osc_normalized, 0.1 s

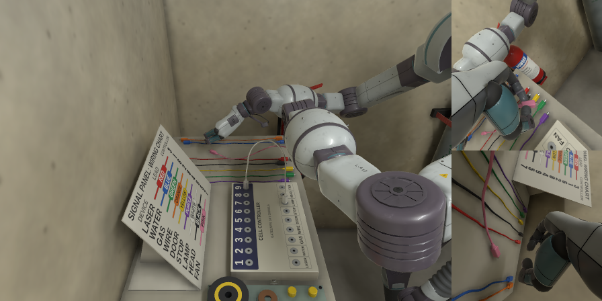R 829 -348 84, 68 -39 -61, 50 86 0, 8, tips 24 38 133, 26 79 135, 9 54 92. L 519 -144 128, 16 -6 -98, 33 95 0, 1, tips 25 -42 133, 27 -72 136, 9 -56 78. Base. Camera 703 747 761, 5 -83 -56, -100 -4 -3

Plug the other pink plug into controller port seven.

[-0.014, -0.003, -0.067, -0.004, -0.019, -0.055, 0.87, 0.000, 0.000, 0.000, 0.000, 0.000, 0.000, 0.000, 0.000, 0.000, 0.000, 0.000, 0.000, 0.000, 0.000, 0.000, 1.00, 0.000, 0.000, 0.000, 0.000, 0.000, 0.000, 0.000, 0.000, 0.000, 0.000, 0.000, 0.000]
